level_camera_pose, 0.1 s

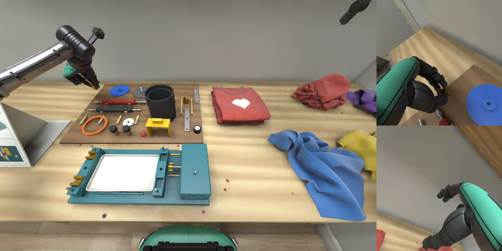R 326 22 371, 9 86 50, 15 -50 85, 86, tips 15 -4 125, 24 97 126, 6 97 126, -10 40 66, -21 39 59. L -404 290 482, -3 97 25, 96 10 -27, 10, tips 15 -32 124, 24 -57 126, 6 -59 125, -10 -43 56, -22 -41 51. Base. Head 0 34. Camera 375, 0 76 65, 100 0 0
R582506343509586550515450585086t500500500i500500500m500500500r500500500l500500500 L399573370497597525596510473010t500500500i500500500m500500500r500500500l500500500 B500500500 E500500

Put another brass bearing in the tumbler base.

Rl501500499 L403571366498597525589513457000t502488497i499506498m500505498
